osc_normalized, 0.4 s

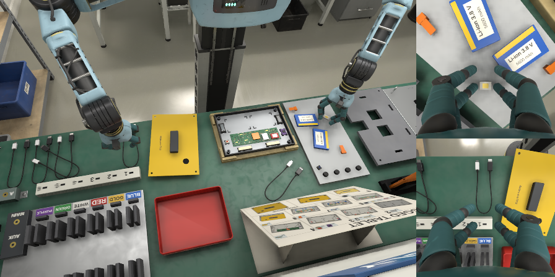R 362 -422 941, -25 -1 -97, -2 100 0, 31, tips 19 -24 131, 19 24 131, -19 24 131, -19 -24 131. L 322 350 836, 19 -18 -96, -71 -71 0, 28, tips 19 22 131, 19 -23 131, -19 -22 131, -19 22 131. Base. Camera 797 -270 1631, -49 14 -86, 20 98 5

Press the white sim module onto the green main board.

[0.000, 0.000, 0.000, 0.000, 0.000, 0.000, 0.44, 0.000, 0.000, 0.000, 0.000, 0.000, 0.000, 0.000, 0.000, 0.000, 0.000, 0.000, 0.000, -0.002, -0.001, -0.004, 0.000, 0.000, 0.000, 0.64, 0.000, -0.028, 0.000, 0.000, 0.022, 0.000, 0.000, 0.021, -0.001, 0.000, -0.037, 0.002, 0.000, 0.000, 0.000]
